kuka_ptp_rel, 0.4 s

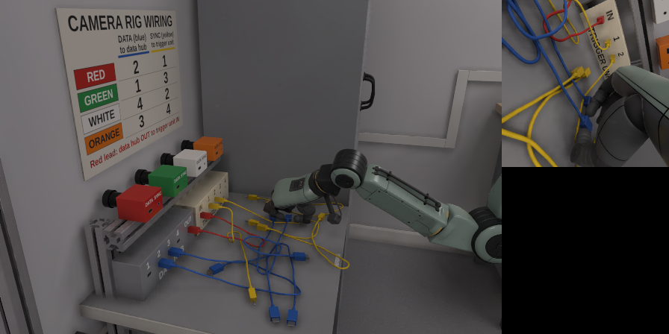R joints -25 11 108 -29 -77 -9, 639 136 5, 25 -46 -85, 94 34 9, 11, tips 22 35 128, 23 77 130, 8 52 90, -13 49 79. Torso joints 544. Camera 196 963 512, 53 -77 -36, -83 -56 0

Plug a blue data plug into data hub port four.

PTP_REL {A1 0.29, A2 0.21, A3 -0.21, A4 0.46, A5 0.18, A6 -0.62}
GRIP(16.0)
SET_index({index_x 0.3, index_y 0.0, index_z 0.9})
